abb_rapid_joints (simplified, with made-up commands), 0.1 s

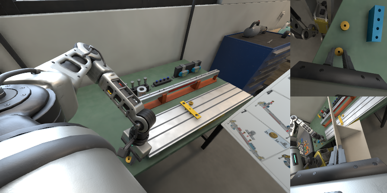R joints 116 48 -106 63 -33 93 -32, 508 -234 384, -8 70 -71, 77 -42 -49, 3. L joints 80 55 -125 133 -103 70 76, 176 212 15, -37 5 -93, 7 100 3, 25. Torso joints 450. Base. Head 43 43. Camera 101 56 508, 54 50 -68, 68 -73 0
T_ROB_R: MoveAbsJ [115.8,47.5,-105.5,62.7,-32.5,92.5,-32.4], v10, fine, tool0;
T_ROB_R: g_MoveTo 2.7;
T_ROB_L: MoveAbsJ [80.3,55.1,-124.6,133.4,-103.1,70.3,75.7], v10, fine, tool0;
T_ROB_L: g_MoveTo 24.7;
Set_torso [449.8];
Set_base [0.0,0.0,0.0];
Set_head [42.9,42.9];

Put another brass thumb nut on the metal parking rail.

T_ROB_R: MoveAbsJ [115.8,47.4,-105.5,62.5,-32.3,92.8,-32.3], v10, fine, tool0;
T_ROB_R: g_MoveTo 0.1;
T_ROB_L: MoveAbsJ [80.2,55.2,-124.8,133.6,-103.8,70.4,76.1], v10, fine, tool0;
T_ROB_L: g_MoveTo 0.4;
Set_base [0.0,0.1,0.0];
